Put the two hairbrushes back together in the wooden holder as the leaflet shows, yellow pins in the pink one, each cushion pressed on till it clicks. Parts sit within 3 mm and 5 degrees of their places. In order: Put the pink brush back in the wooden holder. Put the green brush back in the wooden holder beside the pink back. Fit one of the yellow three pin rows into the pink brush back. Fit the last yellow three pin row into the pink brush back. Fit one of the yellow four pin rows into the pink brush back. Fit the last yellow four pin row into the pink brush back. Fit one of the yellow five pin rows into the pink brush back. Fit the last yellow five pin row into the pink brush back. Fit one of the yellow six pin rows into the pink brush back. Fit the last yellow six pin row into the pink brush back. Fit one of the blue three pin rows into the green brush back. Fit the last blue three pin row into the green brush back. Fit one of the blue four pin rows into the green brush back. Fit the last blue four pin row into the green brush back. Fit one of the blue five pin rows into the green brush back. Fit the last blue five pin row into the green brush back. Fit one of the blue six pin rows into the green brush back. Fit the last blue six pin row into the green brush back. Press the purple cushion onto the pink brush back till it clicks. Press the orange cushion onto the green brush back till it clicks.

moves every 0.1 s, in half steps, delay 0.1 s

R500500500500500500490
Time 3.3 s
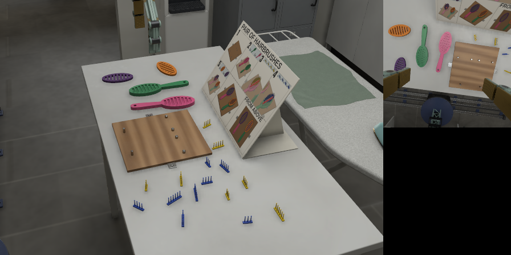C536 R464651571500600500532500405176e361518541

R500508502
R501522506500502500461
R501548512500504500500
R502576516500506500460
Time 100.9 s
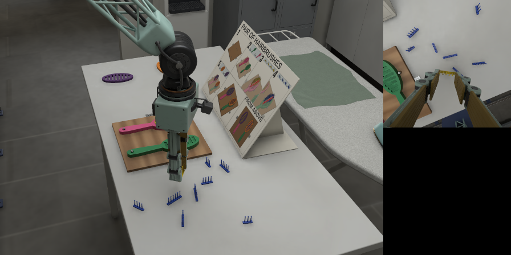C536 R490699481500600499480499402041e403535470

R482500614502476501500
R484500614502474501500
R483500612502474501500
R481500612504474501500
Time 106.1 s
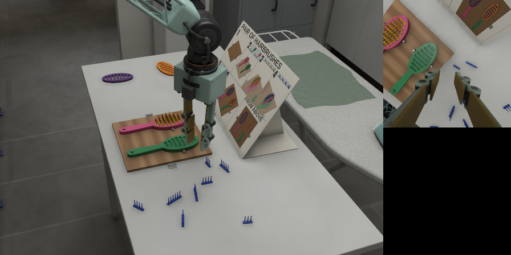C536 R507698499498600501584502446040e412549478

R554502406499464496500
R554504404498464499500
R554504404498464499500
R552502404497464497495
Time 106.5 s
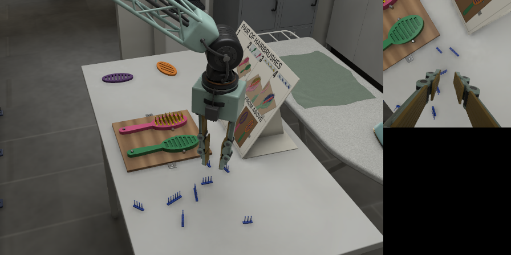C536 R518698479498600501596502471037e419555466

R552504406499464496500
R553506408499464496497
R551510407498464499500
R548514413497468497500
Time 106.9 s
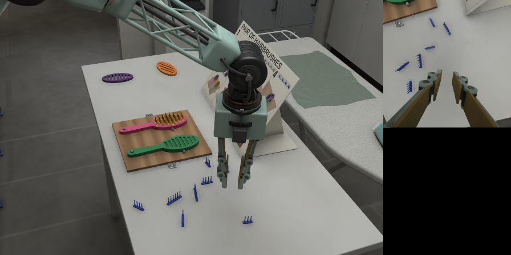C536 R530699458499600501600501499029e425565455

R538532437497478497500
R523542459499490496500
R512540482
R503526495497500497500
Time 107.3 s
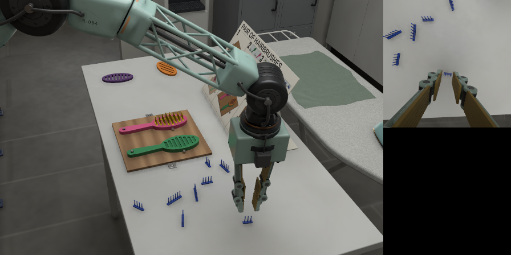C536 R537706446499600501599501513029e430573449

R500510502
hold
R500500500
hold
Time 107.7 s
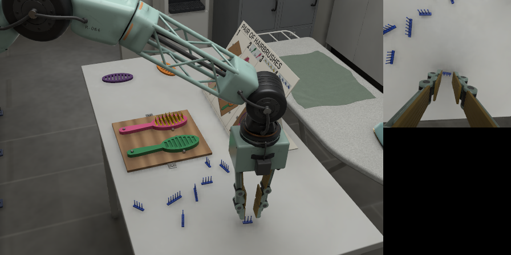C536 R537708446500600500599500513029e430573450

hold
R500510500
R500522500
R500528500
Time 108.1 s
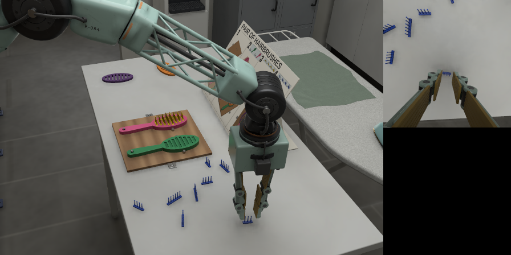C536 R537709446500600500599500513029e430574450

R500524500
R500516500500502500500
R500512500
hold
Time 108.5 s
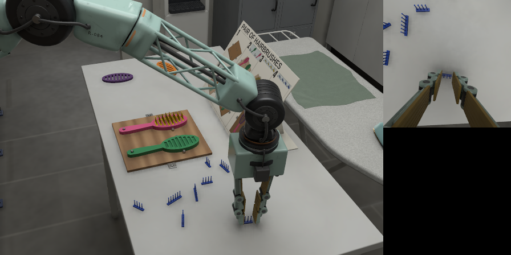C536 R537714446500600500599500512029e431577450

R500502500
R500500500500500500471
hold
R500500500
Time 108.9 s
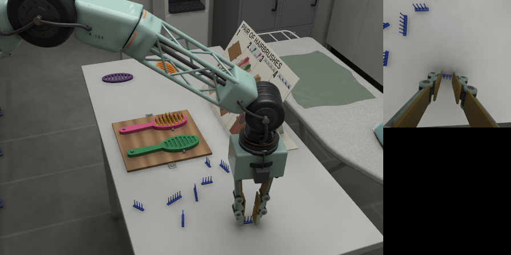C536 R537714446500600500599500512019e432577450

hold
hold
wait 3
R500486500
R498466500
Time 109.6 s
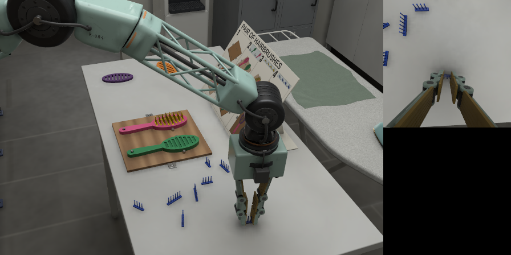C536 R537714446500600500599500512017e431576450

R496438507
R492426518500502500500
R484438541500514502500
R474466560500528502500
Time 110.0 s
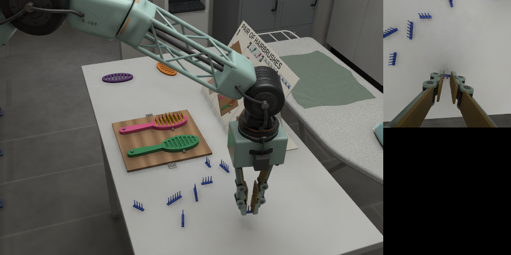C536 R535701448501600500599499510017e427567452

R471490571500536502500
R468496576500538502500
R468498576500538502500
R467500574500538502500
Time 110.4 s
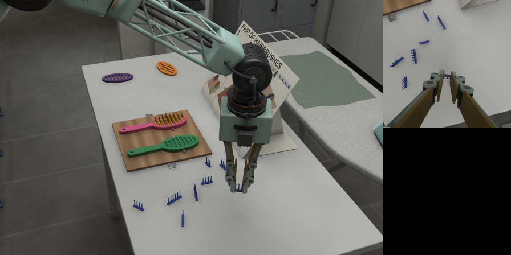C536 R529699464501600499599499483017e423560461

R469500574500538502500
R470498576502538501500
R468500576502538501500
R468500576502538501500
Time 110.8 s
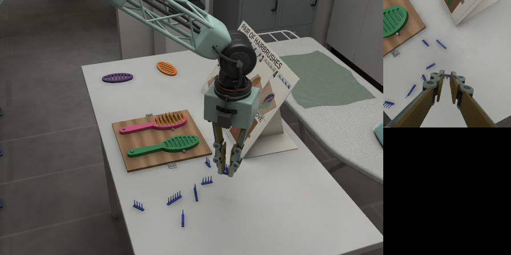C536 R522699480500600499590499456017e419556470

R467498574500538502500
R467500574500538502500
R467500574502538501500
R470500576502536501500
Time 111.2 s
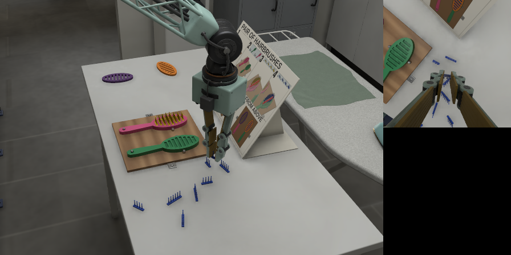C536 R515699496500600499573499432017e415552479

R470500576502536501500
R470498576500538502500
R467500574502538501500
R467502574502538501500
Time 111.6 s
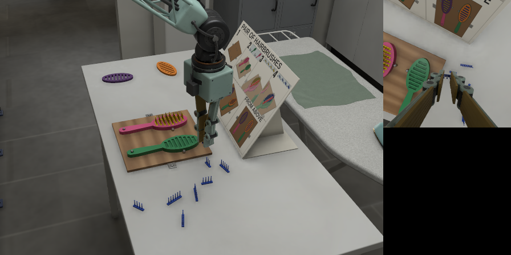C536 R508698512500600499551499414017e411550488

R470508569502532500500
R476514560500524500500
R483520539500512502500
R492518518502504501500
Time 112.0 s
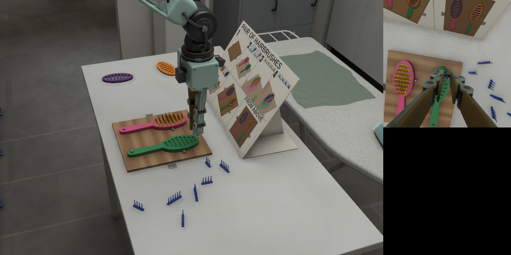C536 R502701525500600499532499405017e409551496

R497512505
hold
hold
hold
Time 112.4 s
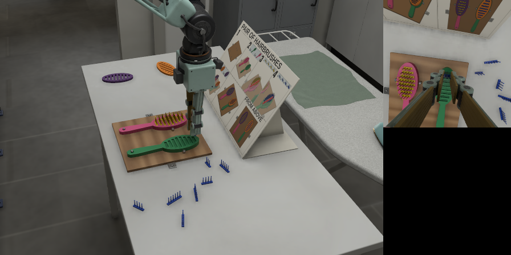C536 R502703527500600500531500405017e410551496

R500512502
R500526502
R502528500500498500500
R500518500
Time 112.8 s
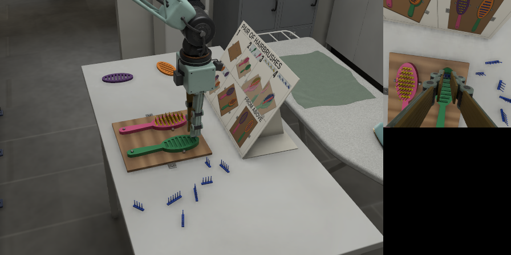C536 R502706527499600500532500405017e411553497

R500510500
R500510500
R500510500
R500508500
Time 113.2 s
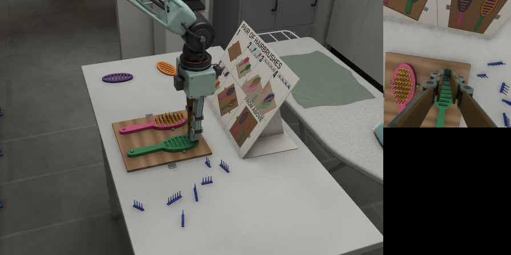C536 R502709527500600500532500405017e412554497

R500506500
hold
hold
R500502500500500500516
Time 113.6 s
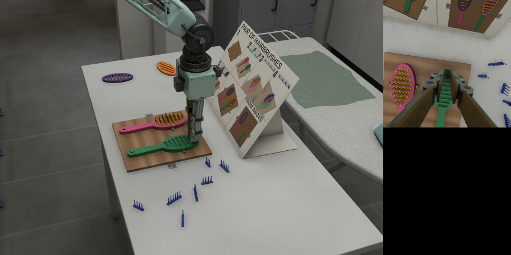C536 R502709527500600500532500405017e412554497

hold
hold
hold
hold
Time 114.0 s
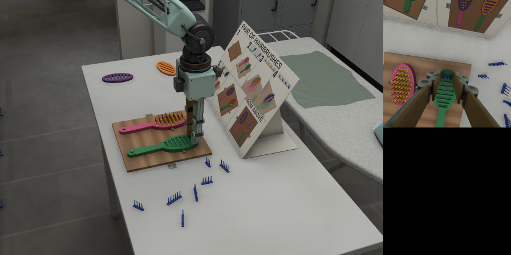C536 R502710527500600500532500405033e412555497

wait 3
R500488500
R500472498
R503452489
R512444474500498500497
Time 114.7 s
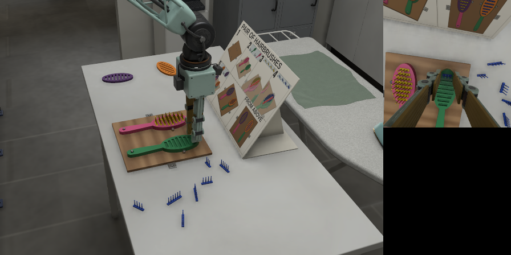C536 R502706526500600500532500405033e410552496

R524458447500488502500
R532482422500478502496
R537510410500476502500
R533522417500478500500
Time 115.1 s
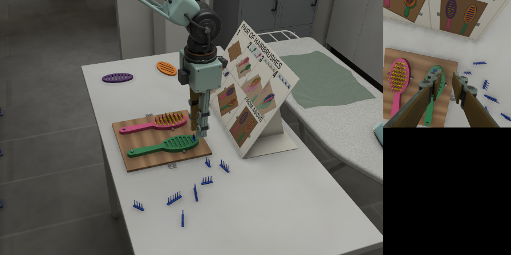C536 R507699514500600501542501409029e412551487

R524534440498486499500
R513542464498494499500
R506536484
R502526493
